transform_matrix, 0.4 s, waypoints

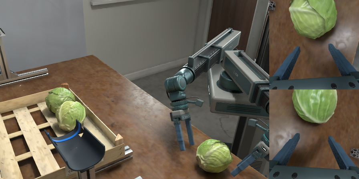R 247 541 57, -29 49 -82, 41 84 36, 80. L 71 627 53, 54 10 -83, -41 -84 -36, 80. Camera 309 1359 752, 15 -85 -50, -98 -19 1
right matrix: -0.864 0.412 -0.290 0.247 0.234 0.837 0.494 0.541 0.447 0.359 -0.819 0.057; gripper: 0.080
left matrix: 0.734 -0.407 0.544 0.071 -0.536 -0.839 0.096 0.627 0.417 -0.362 -0.834 0.053; gripper: 0.080

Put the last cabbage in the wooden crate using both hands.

right matrix: -0.865 0.398 -0.307 0.229 0.218 0.847 0.485 0.550 0.453 0.353 -0.819 0.057
left matrix: 0.740 -0.397 0.542 0.085 -0.523 -0.847 0.093 0.618 0.422 -0.353 -0.835 0.053
